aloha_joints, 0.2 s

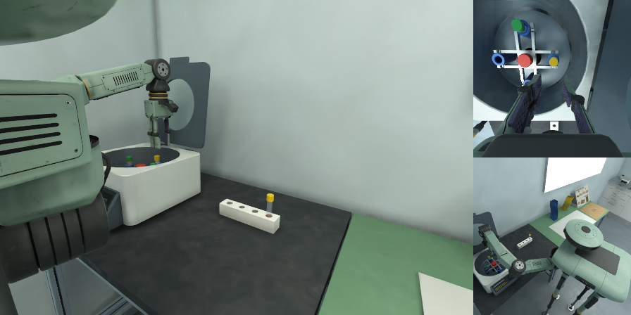R joints -67 109 78 78 73 105 86, 730 243 201, 0 0 -100, 98 -18 0, 38. Torso joints 616. Base. Camera 68 -323 385, 89 36 -27, 38 -92 2
[-1.175, 1.910, 1.359, 1.357, 1.278, 1.836, 1.499, 0.32, 0.616, 0.000, 0.000, 0.000]

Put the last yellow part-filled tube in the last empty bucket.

[-1.184, 1.920, 1.333, 1.471, 1.238, 1.829, 1.384, 0.32, 0.616, 0.000, 0.000, 0.000]
